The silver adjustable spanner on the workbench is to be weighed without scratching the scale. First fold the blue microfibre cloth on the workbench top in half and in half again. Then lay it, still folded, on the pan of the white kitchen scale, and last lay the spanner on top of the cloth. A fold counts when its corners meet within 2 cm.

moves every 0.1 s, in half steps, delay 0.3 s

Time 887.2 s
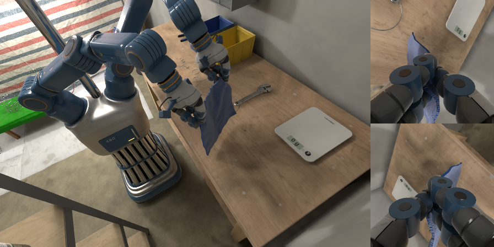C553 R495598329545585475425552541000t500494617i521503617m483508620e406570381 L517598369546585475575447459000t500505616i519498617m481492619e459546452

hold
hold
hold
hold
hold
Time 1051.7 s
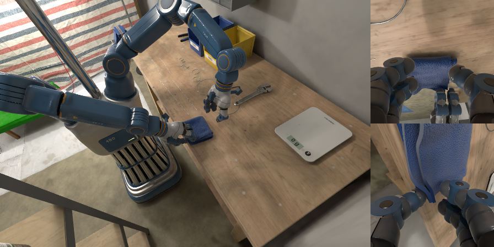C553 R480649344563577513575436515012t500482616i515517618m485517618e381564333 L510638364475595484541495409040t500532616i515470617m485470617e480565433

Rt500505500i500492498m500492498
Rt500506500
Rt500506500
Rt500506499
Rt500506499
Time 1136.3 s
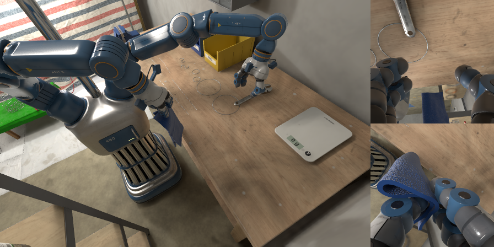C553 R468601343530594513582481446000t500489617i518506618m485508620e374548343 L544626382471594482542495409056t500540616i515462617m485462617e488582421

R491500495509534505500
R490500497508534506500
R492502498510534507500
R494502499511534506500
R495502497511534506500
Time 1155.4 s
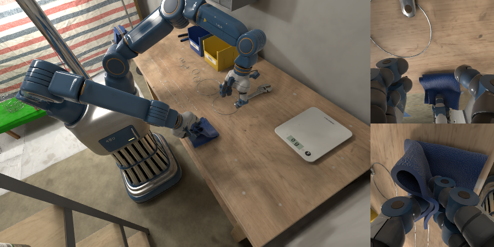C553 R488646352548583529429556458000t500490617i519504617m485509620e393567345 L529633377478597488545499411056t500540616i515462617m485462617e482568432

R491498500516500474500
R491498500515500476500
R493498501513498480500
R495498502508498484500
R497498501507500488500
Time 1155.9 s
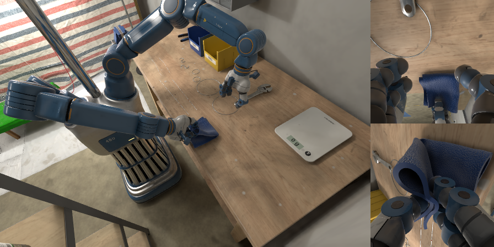C553 R486646352564566538443575466000t500489617i519504617m485509620e383572329 L529633377478597488545499411056t500540616i515462617m485462617e482568432

R497498501
hold
hold
hold
hold
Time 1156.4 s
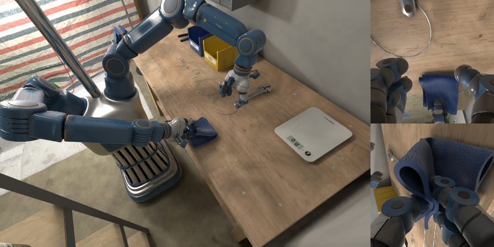C553 R485645352570559541450581470000t500489617i519504617m485509620e379577323 L529633377478597488545499411056t500540616i515462617m485462617e482568432

Rt500514490i496494497m500488494
Rt500505494i496502500m500496497
Rt500492499i496512501m500505498
Rt500488499i496519501m500513497
Rt500486500i496519501m500516497
Rt500488500i497517501m500518498
Rt500495500i499508500m500510500
Ri500503499m500504501
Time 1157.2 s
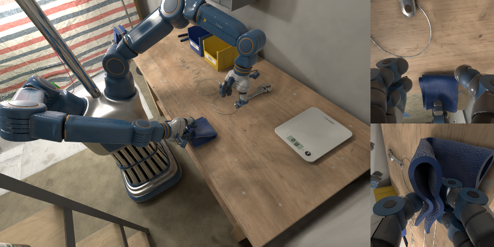C553 R485645352570559542450581470012t500480616i516516618m485514617e379577323 L529633377478597488545499411056t500540616i515462617m485462617e482568432

Rt500501500
R501496503
R504494505
R507494504
R507494504
R507492504
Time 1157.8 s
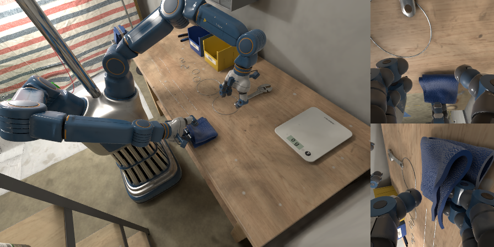C553 R485645352570558542450581470025t500475616i515523617m485524618e379577323 L529633377478597488545499411056t500540616i515462617m485462617e482568432

R505494503
R503498504
hold
hold
R500498500
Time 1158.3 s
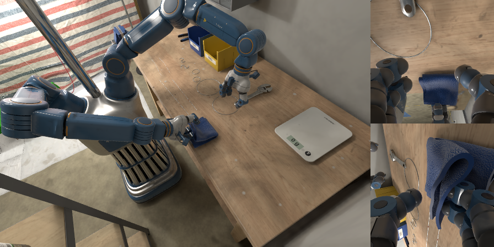C553 R487644353570559542450581470025t500475616i515523617m485523618e381576324 L529633377478597488545499411056t500540616i515462617m485462617e482568432

R498500499499500502500
R496500498496500507500
R495502497493500514500
R492502498490500519500e518464539
R488504496485500524500e520462547
R484506492484500526500e522460552
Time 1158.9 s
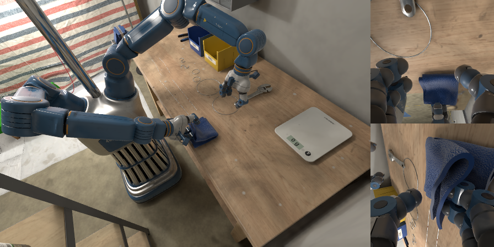C553 R487644353567562541447579468025t500475616i515523617m485523618e382573328 L529633377478597488545499411056t500540616i515462617m485462617e482568432

R481502488485502524500e518464548
R478500486487500520500e508470536
R472500485491500513500
R471496482
R472492481502500496500
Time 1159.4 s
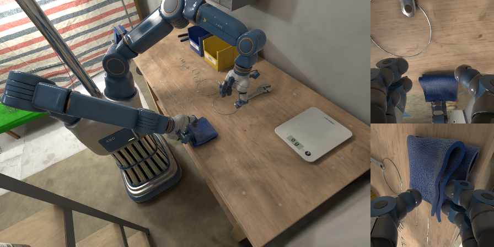C553 R483645351552579531432561460025t500475616i515523617m485523618e387564339 L529633377478597488545499411056t500540616i515462617m485462617e482568432

R472486476508500489500
R471484473511500483500
R470482471513500480500
R473482474513500480500
R479486480509498482500
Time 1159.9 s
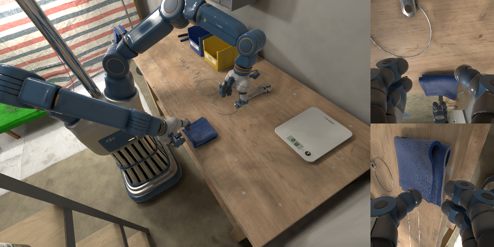C553 R475643345554578532433563460025t500475616i515523617m485523618e378561332 L529633377478597488545499411056t500540616i515462617m485462617e482568432

R489490487507498488500
R496496495
hold
hold
hold
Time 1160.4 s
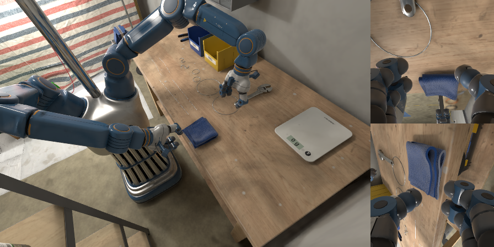C553 R470640340564566539443575466025t500475616i515523617m485523618e367566321 L529633377478597488545499411056t500540616i515462617m485462617e482568432

R493496478499500502500 L486502493501502498500t500495500i500505500m500505500
R488492455498498504500 L470504484503502495500t500490500i500511500m500510500
R483490439497498505500 L457504475505504491500t500488500i500512500m500512500
R483490430496496507500 L451506472504506488500t500498500i500502500m500502500
R483488425495496506500 L450508471504506488500t500494498i500505498m500506498
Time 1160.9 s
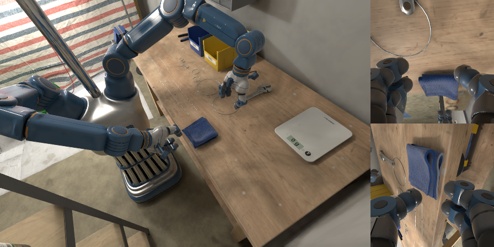C553 R468639335563567539443574465025t500475616i515523617m485523618e366566320 L526634375480597489544499410049t500537616i515465618m485465617e481566433

R481488424495496506500 L450508471505504491500t500496500i500504500m500504500
R481488424496496507500 L450506471505504491500t500496499i500504499m500504499
R483488425496496507500 L450508471504504488500t500493497i500507498m500506498
R483490425495496506500 L449508468504506488500t500500501i500500501m500500501
R483490430495496504500 L450510471505506491500t500497499i500503499m500503499
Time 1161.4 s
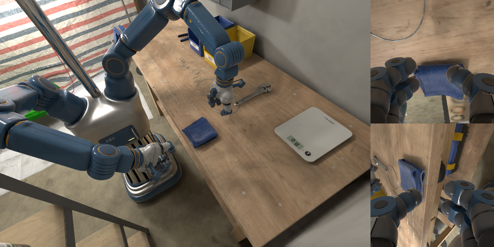C553 R463636315558572538440569460025t500475616i515523617m485523618e365567319 L512636367489599494540499408032t500528615i515473617m485473617e476558431

R487492443497498505500 L455520474504504493500t500502502i500499501m500499501
R491494461 L462530478t500498500i500502500m500502500
R496496482 L470534484501500498500t500494498i500505499m500505499
L476532490t500501501i500499501m500500501
L482530491
